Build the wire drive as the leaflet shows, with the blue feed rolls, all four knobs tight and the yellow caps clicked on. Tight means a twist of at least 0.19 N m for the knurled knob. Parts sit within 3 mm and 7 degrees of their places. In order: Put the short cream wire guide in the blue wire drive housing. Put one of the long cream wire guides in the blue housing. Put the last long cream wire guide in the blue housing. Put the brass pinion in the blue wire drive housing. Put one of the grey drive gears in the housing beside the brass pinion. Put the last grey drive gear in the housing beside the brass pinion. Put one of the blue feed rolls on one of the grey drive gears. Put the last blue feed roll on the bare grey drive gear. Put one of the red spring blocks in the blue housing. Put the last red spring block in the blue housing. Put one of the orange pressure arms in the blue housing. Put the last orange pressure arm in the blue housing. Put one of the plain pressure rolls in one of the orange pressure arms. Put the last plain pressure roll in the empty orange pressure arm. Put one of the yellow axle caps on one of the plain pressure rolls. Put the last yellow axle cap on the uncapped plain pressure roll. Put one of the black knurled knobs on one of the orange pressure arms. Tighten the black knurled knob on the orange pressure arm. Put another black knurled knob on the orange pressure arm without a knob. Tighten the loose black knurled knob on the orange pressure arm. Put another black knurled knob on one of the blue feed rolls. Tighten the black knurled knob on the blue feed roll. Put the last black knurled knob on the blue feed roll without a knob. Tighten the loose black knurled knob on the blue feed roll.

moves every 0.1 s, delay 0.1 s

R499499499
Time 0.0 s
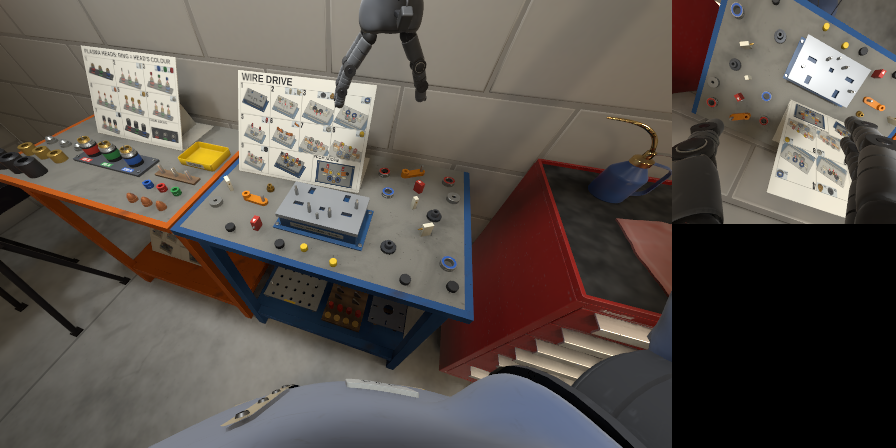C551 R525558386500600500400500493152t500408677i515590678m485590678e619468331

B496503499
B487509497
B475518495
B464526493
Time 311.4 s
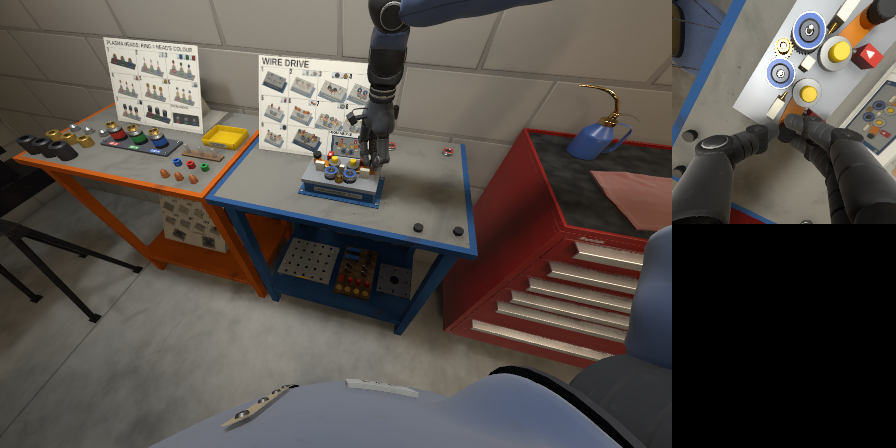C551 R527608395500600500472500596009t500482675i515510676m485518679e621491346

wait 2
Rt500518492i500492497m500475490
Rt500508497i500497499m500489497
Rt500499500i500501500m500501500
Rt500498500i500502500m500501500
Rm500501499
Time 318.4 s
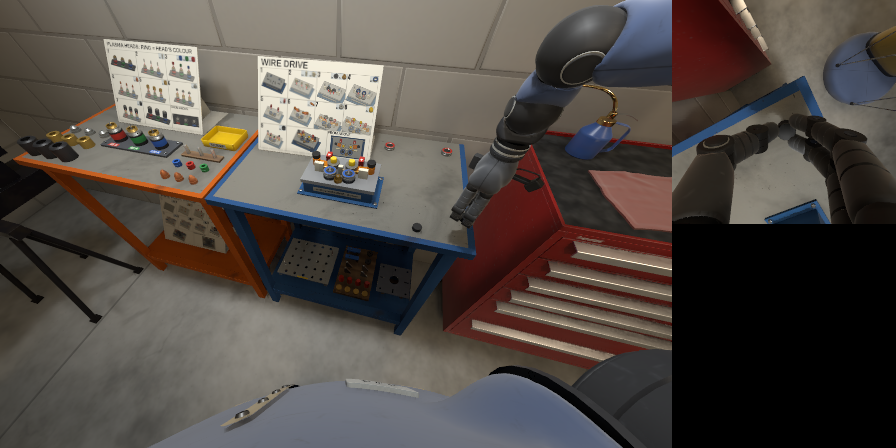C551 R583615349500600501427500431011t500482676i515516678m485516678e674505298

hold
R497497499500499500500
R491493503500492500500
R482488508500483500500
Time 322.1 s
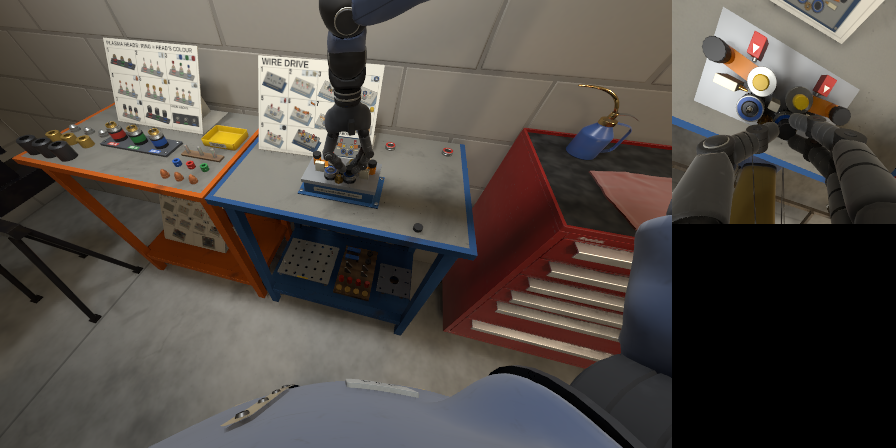C551 R509606387505600500599495515011t500482676i515516678m485516678e597474347

R500500500499518500500
R499500500500522500500
R500498500502529502500
R500496500503535504500
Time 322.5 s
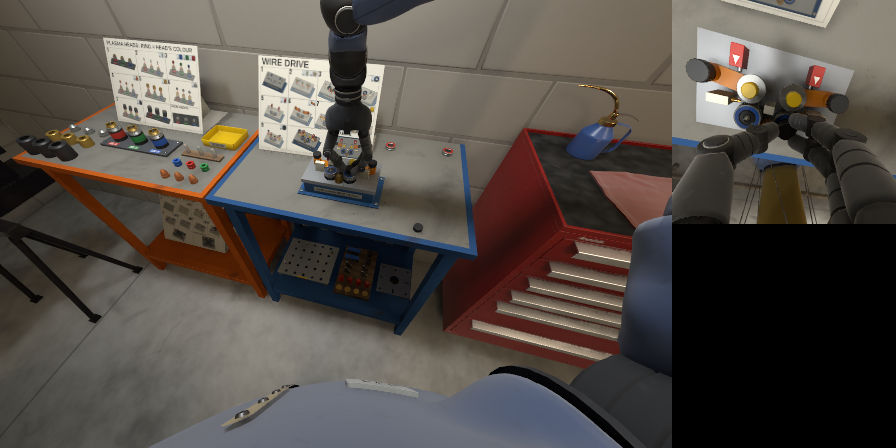C551 R509606388504600497599496485011t500482676i515516678m485516678e598476348

R500494500503540503500e519511500
R500493500501544501500e510508501
R499493500501547500500t500512495e507509503
R499494500501549500500e507511504
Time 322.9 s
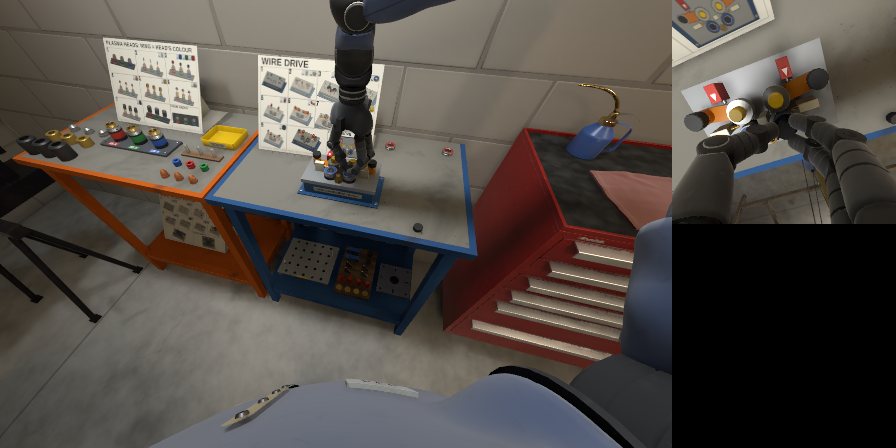C551 R510606388500600499579500438011t500482676i515515678m485516678e604481348

R500495500500550500500t500511496i500490496m500490496e507511504
R501495500500550500500t500510496e506511504
R501495500500549500500e506511504
R501495499500548500500t500509497i500491496m500490496e505511503
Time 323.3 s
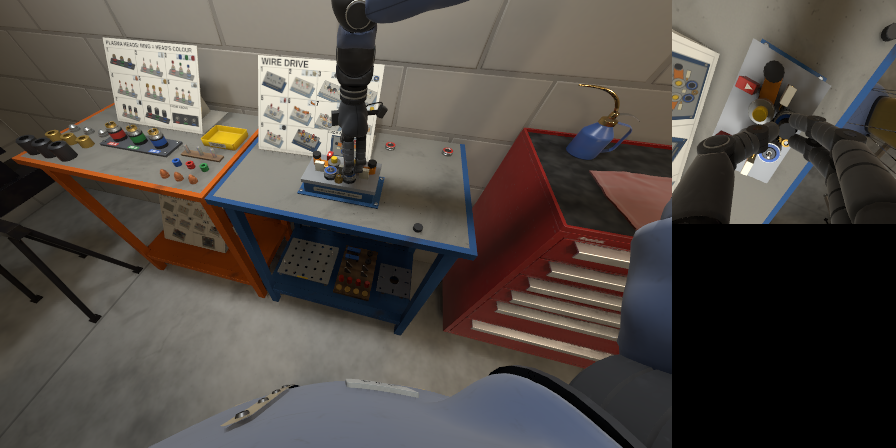C551 R510606388499600500509500400011t500482676i515516678m485517678e607485350

R501496499500549500500t500508497e505511503
R501496499500549500500i500491497m500491496e505510503
R500496499500549500500i500492497e504510504
R500496498500549499500t500507497e502511505
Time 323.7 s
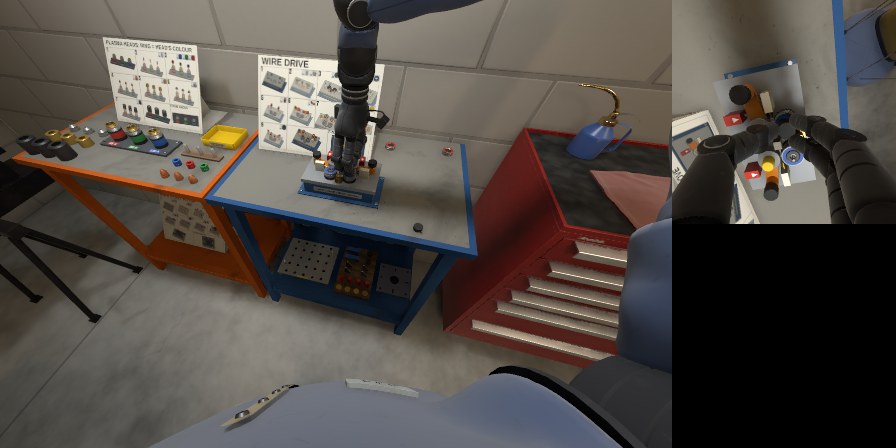C551 R511605388499600501442500419012t500482676i515516679m485517678e609489351

R499496498500549500500e503511504
R499497498500549500500m500491497e504510503
R499497498500548500500m500492497
R499497498500548500500e503509503
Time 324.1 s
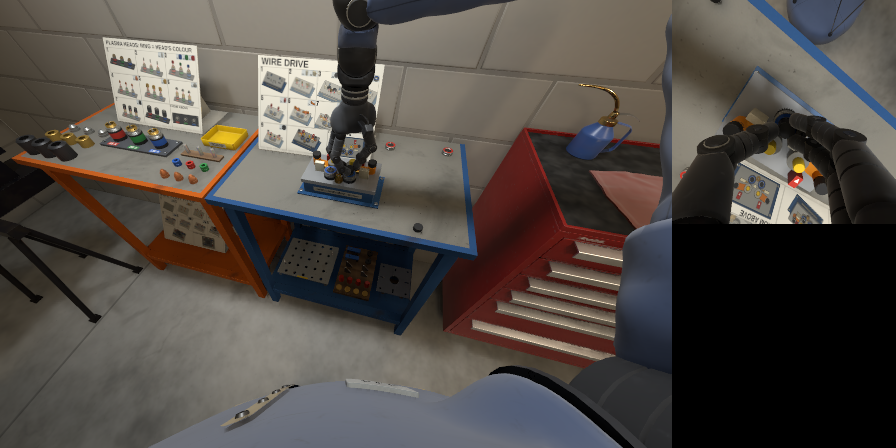C551 R511605387500600501403500478012t500482676i515516679m485517678e610493352

R499497498500548500500
R499496498500547500500
R499497498500545500500e501497498
R499497498500545500500e498489496
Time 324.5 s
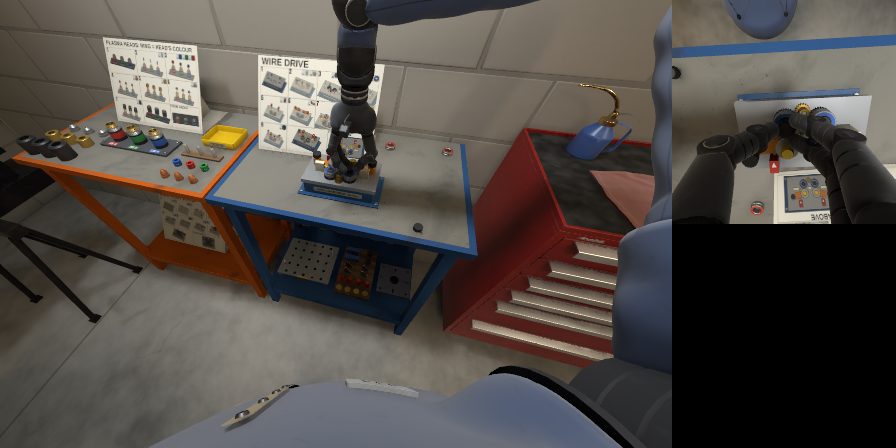C551 R511605387500600500411500545012t500482676i515516678m485517678e611497354

R498496498500545500500
R498495498500545500500e499491496
R498491498500544500500e493471488
R498489498500534500500t500509497i500492497m500492497e493472488
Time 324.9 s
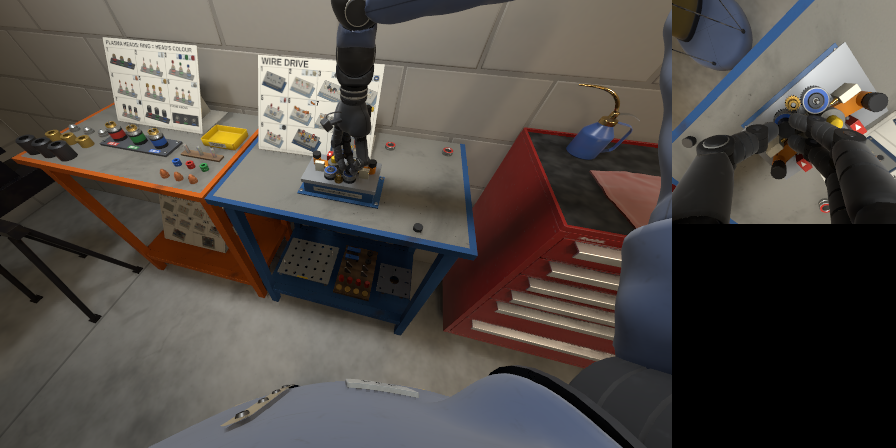C551 R510605386501600500457500590011t500482676i515515678m485516678e610493352

R498492497500517500500t500507498m500494498e499488494
Rt500495502i500504501m500502501e502499499
Rt500494503
R500500500500500500500
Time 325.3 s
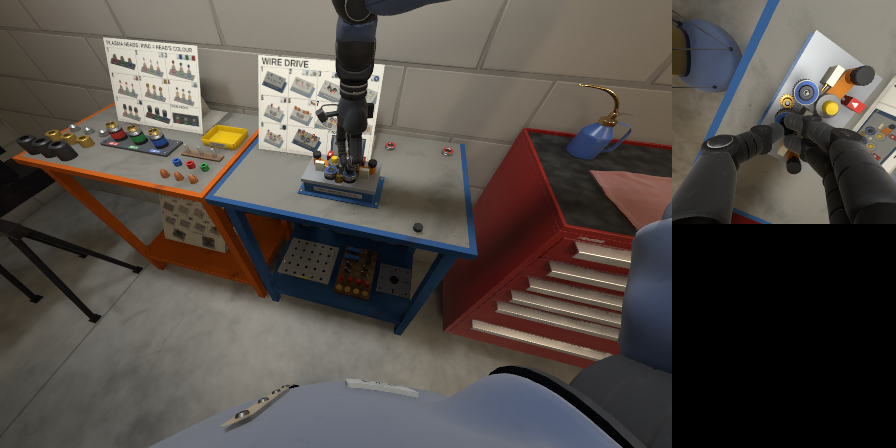C551 R510602386500600500479500598002t500487675i515511676m485512677e608486350

R499499499500493500500t500498501
R500497498500480500500
R500496498500466500500m500502501e500494497
R500497499500457500500e499491496
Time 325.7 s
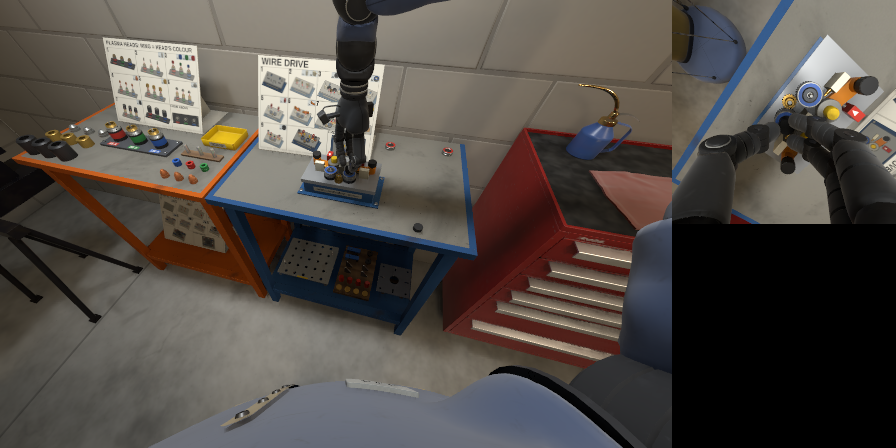C551 R510602386500600500466500594009t500483676i515515678m485515678e608485349

R500498500500453500500
R500499500500452500500e497492496
R500499501500452500500
R499498501501451500500e496491495
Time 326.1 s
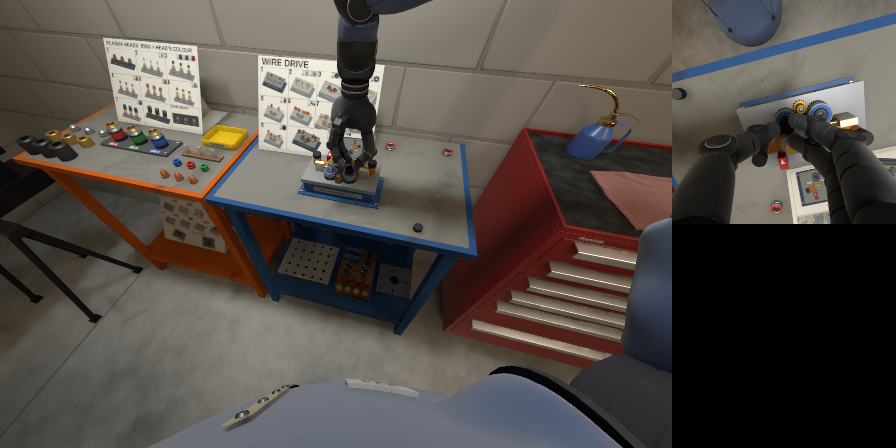C551 R511602387500600500411500546009t500483676i515515678m485516678e606481347

R499497500501451500500
R499498500500452500500e495490496
R499499501500452500500
R498499501500451500500e494490496
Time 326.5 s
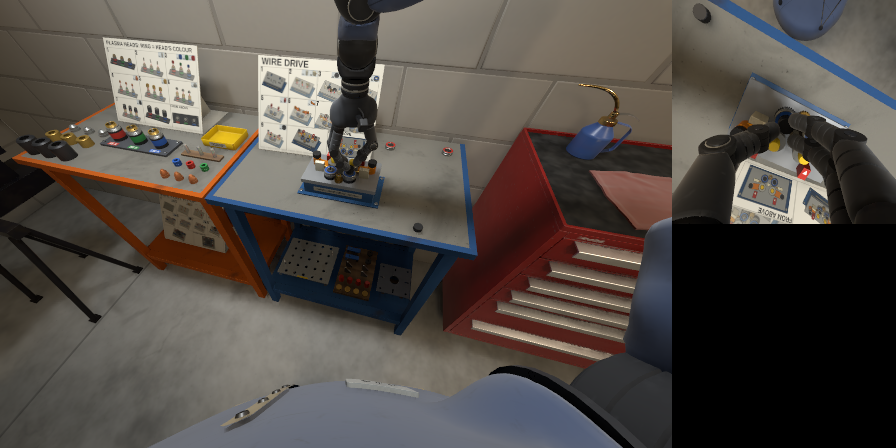C551 R511602387500600500401500485009t500483676i515515678m485516678e604476345

R498499500500450500500
R498498499500450500500e493489495
R498498499501450500500
R498498499501449500500e492489495
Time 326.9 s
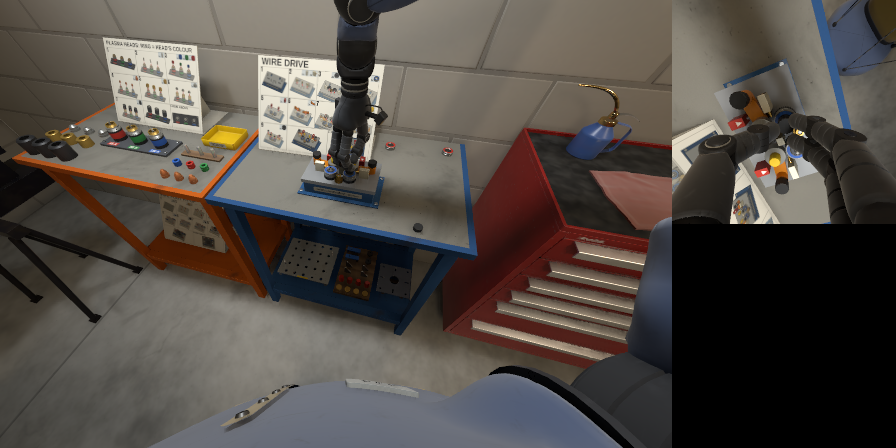C551 R511602388500600500444500417009t500483676i515515678m485516678e601472343

R499498499500449500500
R499498499500449500500e492489494
R498499499500449500500
R497498499500450500500e490489495
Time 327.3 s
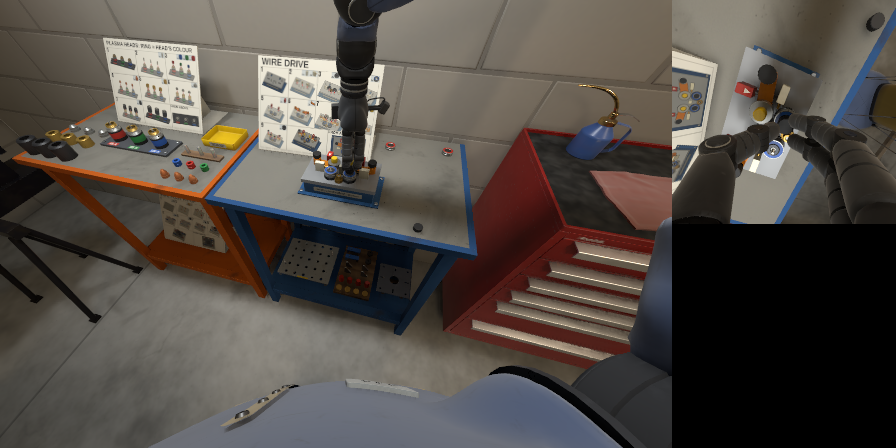C551 R510602388500600500515500401009t500483676i515515678m485516678e598466340

R497499498500450500500
R497499498500449500500e490489494
R499499498501449500500
R499498497500449500500e490488493
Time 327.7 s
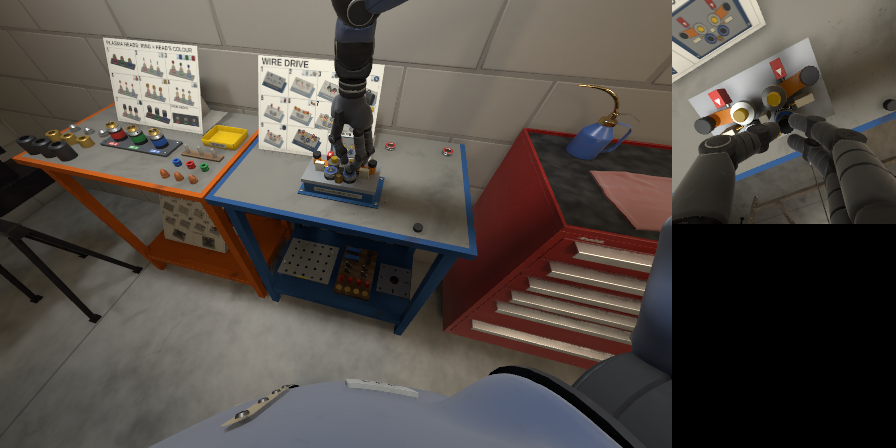C551 R510602388500600499578500438009t500483676i515515678m485516678e593461338

R499498497500449500500
R498498498500450500500e489489493
R499499498500450501500
R499499497500449500500e488489492
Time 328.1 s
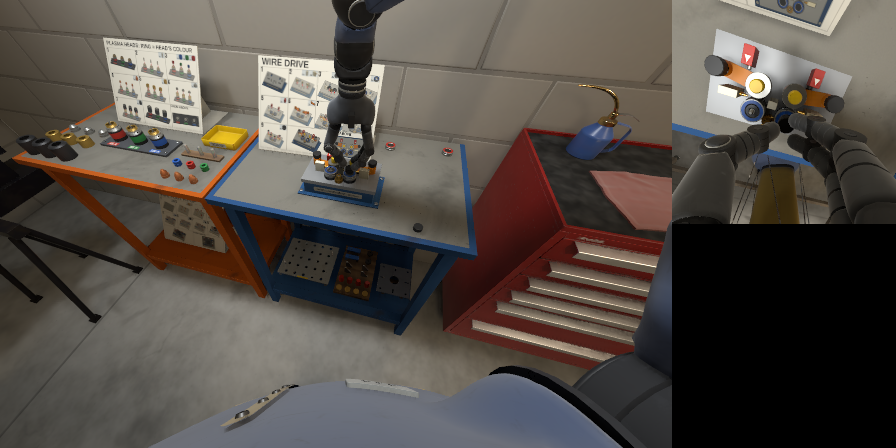C551 R509602387500600500600500498009t500483676i515515678m485516678e588456334

R500498497500449500500
R500499497500449500500e486488492
R500498498500449500500
R500500498500453500500e496498499
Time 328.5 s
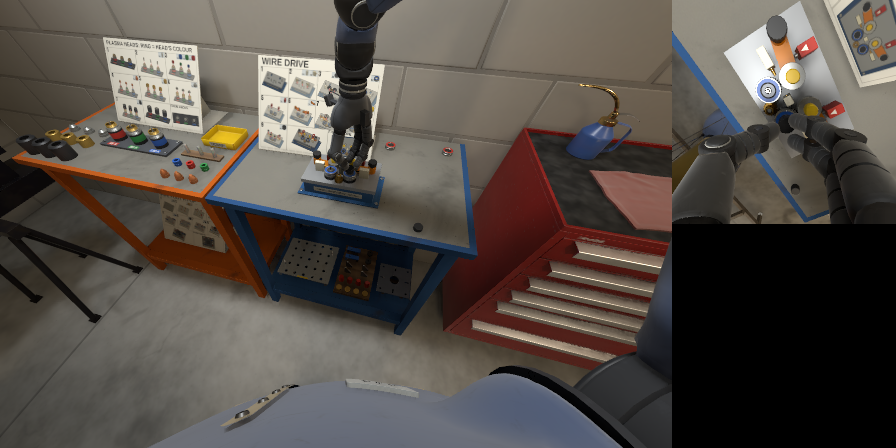C551 R510602387500600500568500573009t500483676i515515678m485516678e582450330

R500502499500460500500e514513511
R501505499500476500500e525524519
R501507499500498500500e525529522
R499507499500518500500e525532522
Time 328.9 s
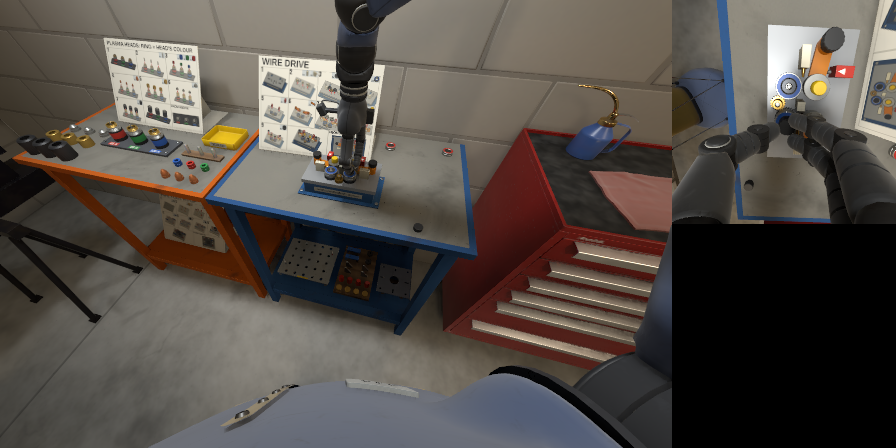C551 R510604387500600500528500596009t500483676i515515678m485516678e586453333

R497503499500532500500e520527518
R498502499500542500500i500501501
R498502500500548499500m500499500
R498501500500551499500i500502502e507515510
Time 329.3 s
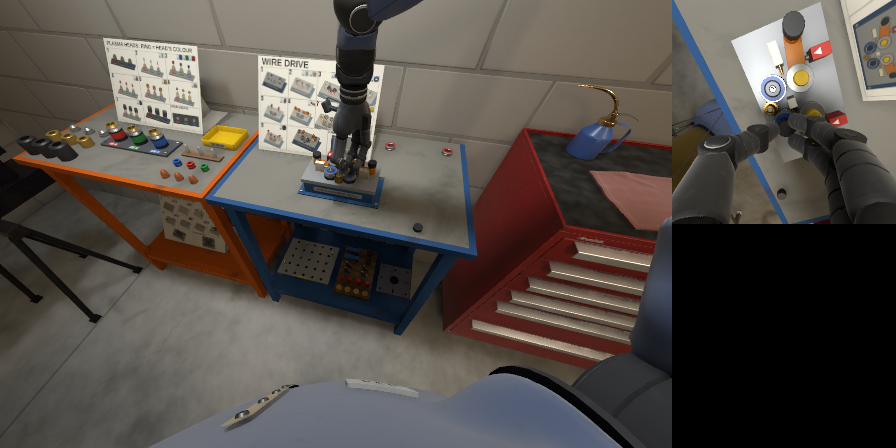C551 R510605387500600500563500578010t500483676i515514677m485516678e594463339

R498502500499552500500
R498501501500553500500e508515509
R499502501500553500500
R499501500500552500500t500501500i500502501e507515508
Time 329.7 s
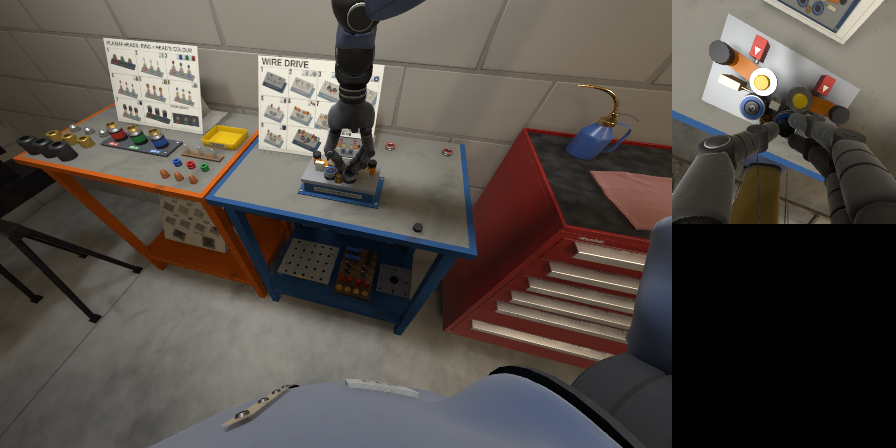C551 R509605388500600500600500505011t500482677i515516678m485516678e598469342

R499501501500552500500m500498499
R500501501500552499500t500502500
R500501500500552500500e507514507
R500500500500552500500
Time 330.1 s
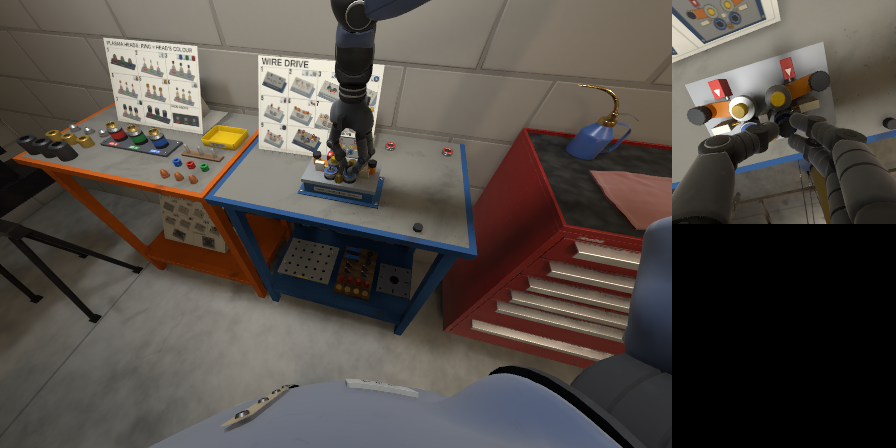C551 R510605388500600500576500436011t500482677i515517679m485517678e601474345

R501500499500552500500i500499500
R501501499500551500500e506513506
R500500499500550499500t500502500m500497500
R500500499500550499500
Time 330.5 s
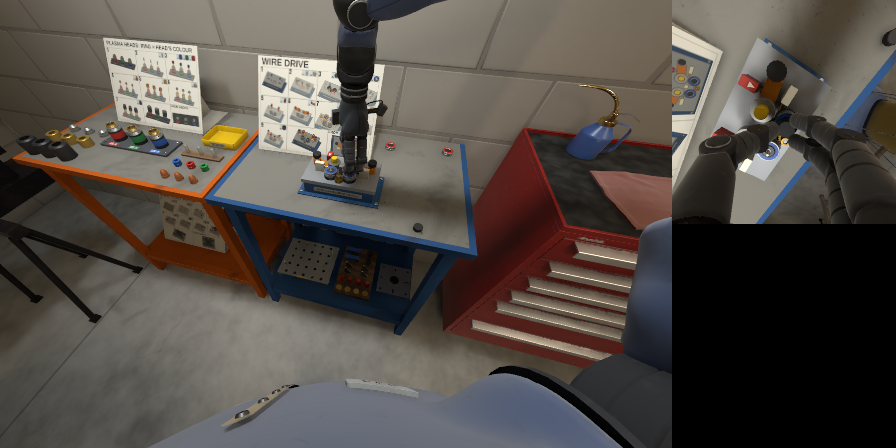C551 R510605388499600500513500401011t500483677i515517679m485517678e605479347

R500501499500550500500i500499499m500496499e506514506
R500501498500550500500i500498499
R500500498500550500500t500502499e504512505
R500501498500550500500i500498499m500496499
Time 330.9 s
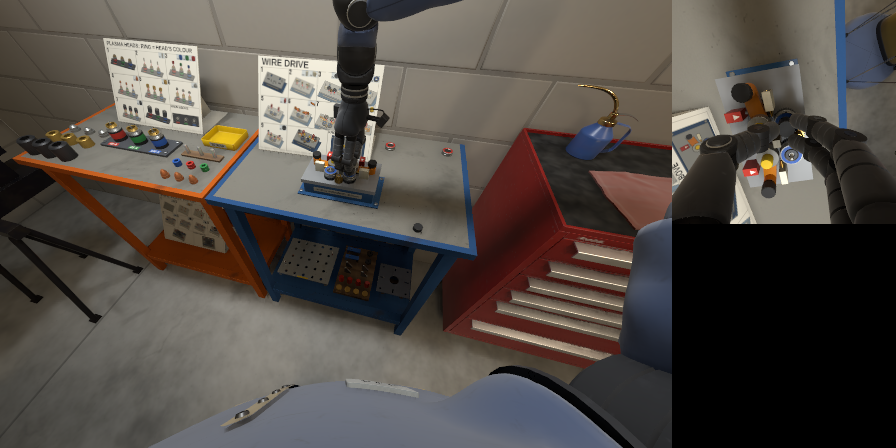C551 R511605388500600500444500417011t500483677i515517679m485516678e607484349

R500500498500550500500e504512505
R500501498499550500500i500497499m500495499
R499501498499550500500e503512505
R499501497500550499500i500497499m500495498
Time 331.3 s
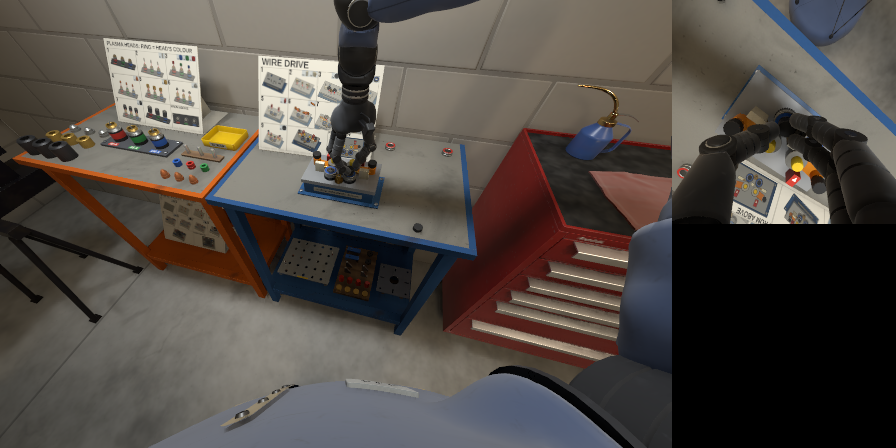C551 R511605388499600500403499474011t500483677i515517678m485516679e609488351

R499501497500550499500
R499501498500550500500i500497499e503511504
R499501498500550500500i500497499
R498500497500550500500
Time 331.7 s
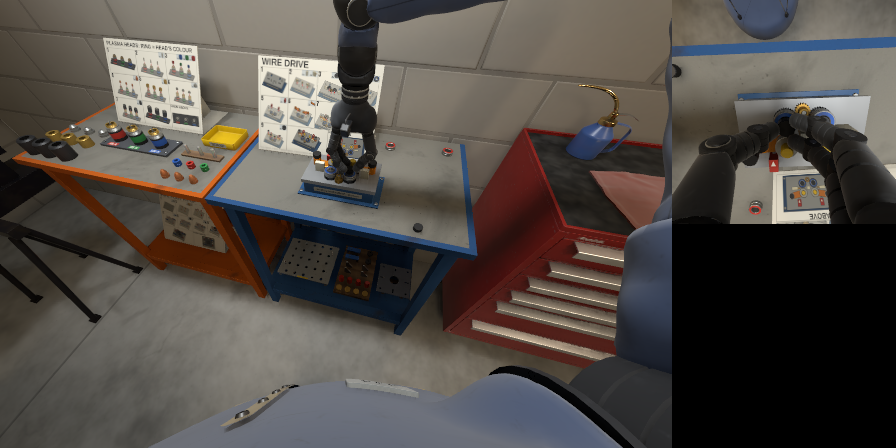C551 R511605387500600500410500544011t500482677i515516678m485516678e610492352

R498501497500548500500t500503499e499500500
R498501498500546500500i500497499e491477492
R498498498500539499500e491475491
R499493498500529500500i500497499
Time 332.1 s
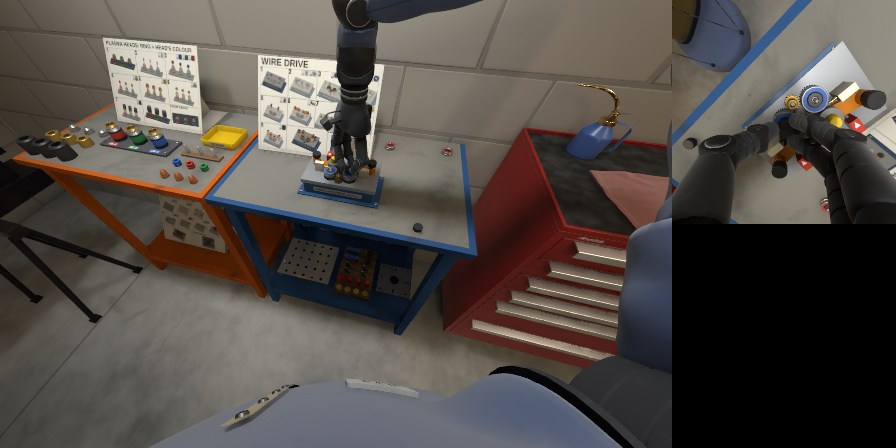C551 R510605387500600500458500591011t500482677i515516678m485515678e609490351

R499492499500518500500t500503498
R500494499500508500500
Rt500499500i500500501m500499500
Rt500498501m500500501
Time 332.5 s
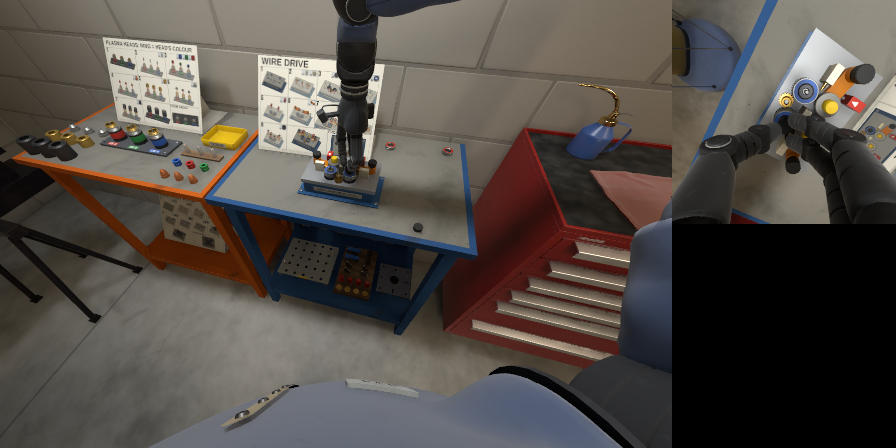C551 R510603387500600500479500598006t500485675i515514678m485513677e608487350

Rm500501500
R499498499500494500500m500501500
R499497499500481500500i500500499m500501500e498495498
R499497499500468500500m500502500
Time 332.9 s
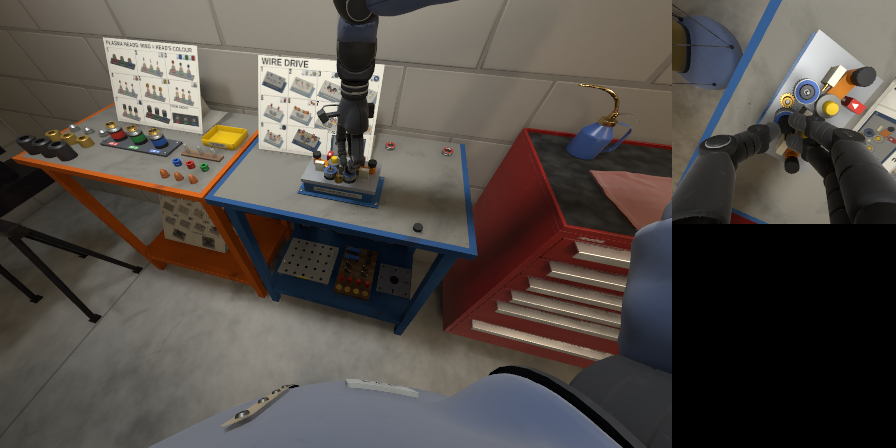C551 R511602387500600500472500596008t500484676i515515679m485514677e609487350

R499497499500459500500i500501500m500502501e497491496
R500499500500454500500
R500499500500452500500e497491496
R500500500500451500500
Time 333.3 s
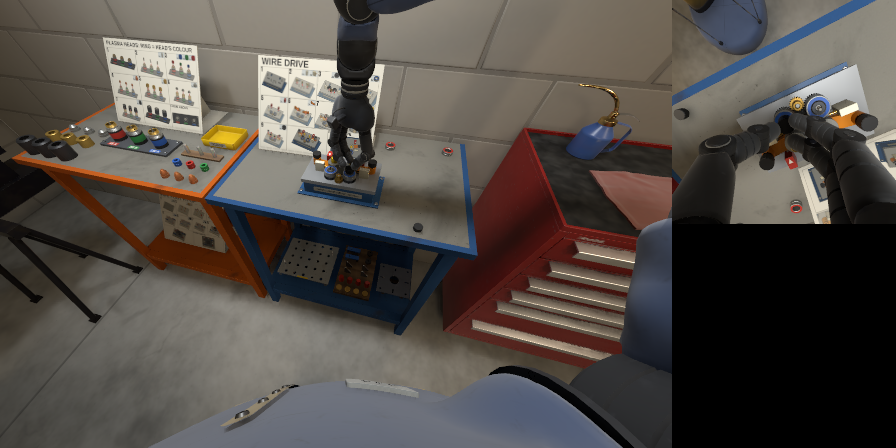C551 R511602387500600500422500562009t500484676i515515678m485516678e607482348

R500499501500451500500e496491496
R500498500501451500500
R499497500501452500500e496490495
R499498500500452500500
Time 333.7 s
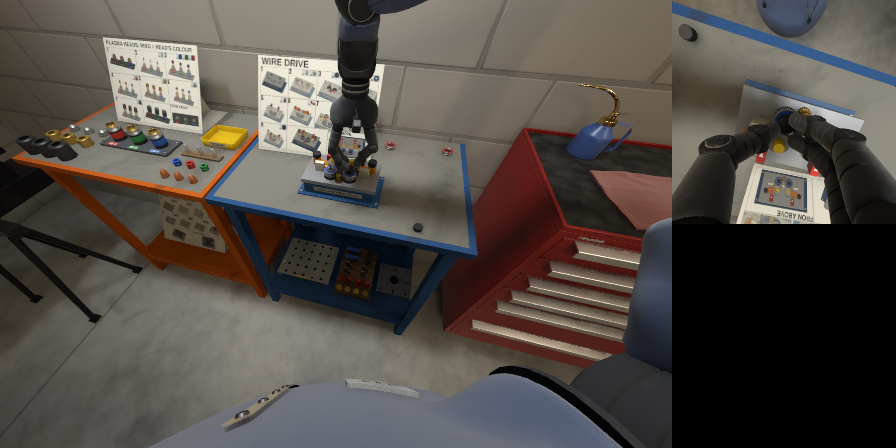C551 R511602387500600500400500504009t500484676i515515678m485516678e605478346

R498498501500451500500e494490496
R498499500500450500500
R498499499500450500500e492490496
R498498500500450500500
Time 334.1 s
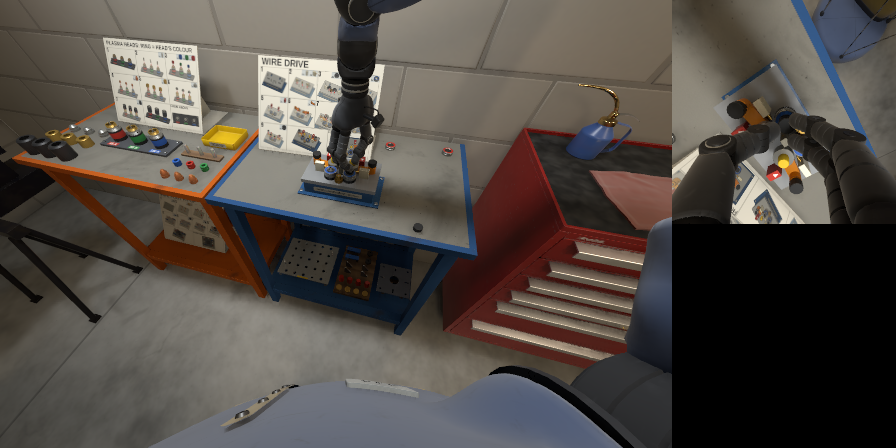C551 R511602388500600500428500430009t500484676i515515678m485516678e603473344

R497498500501449500500e492489495
R497498499501449500500
R497498499500449500500e491489495
R498499499500449500500
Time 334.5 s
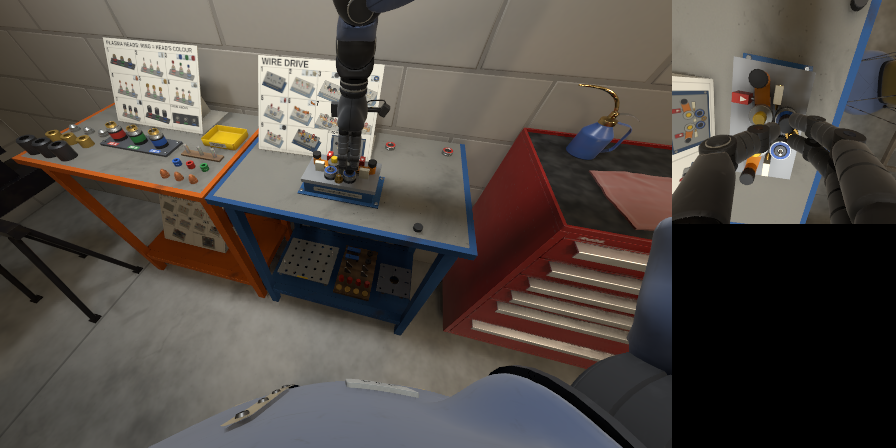C551 R510602388500600500485500401009t500484676i515515678m485516678e599468341

R498499499500450500500e490489495
R498499499500450500500
R498498498500449500500e490488494
R498499497500449500500
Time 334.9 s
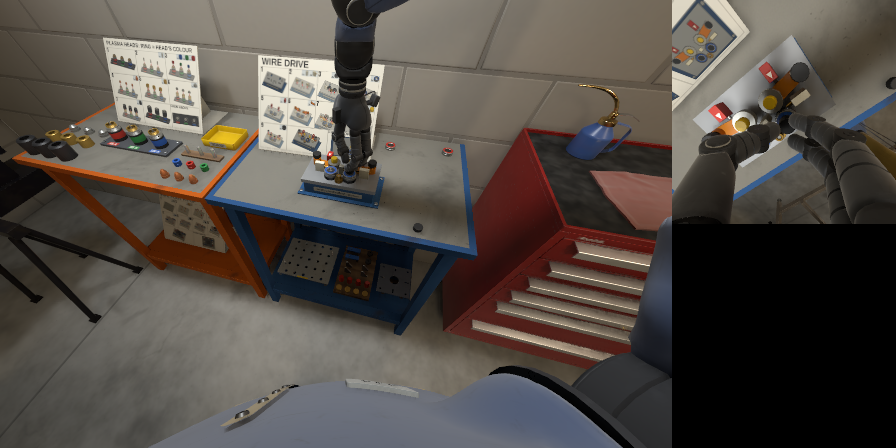C551 R510602388500600499564500423009t500484676i515515678m485516678e594463339

R498498497501449501500e490488492
R499499497500449500500
R499498498500450500500
R499499498500450500500e490491494
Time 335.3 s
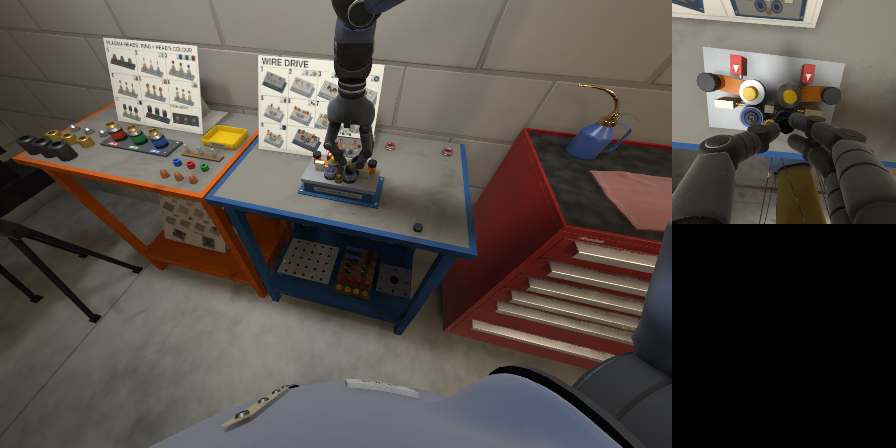C551 R509602388500600499599500487009t500484676i515515678m485516678e589457335

R500499498500449501500
R500498497500449500500e488488492
R501499497500449500500
R500499497500449500500e486489492
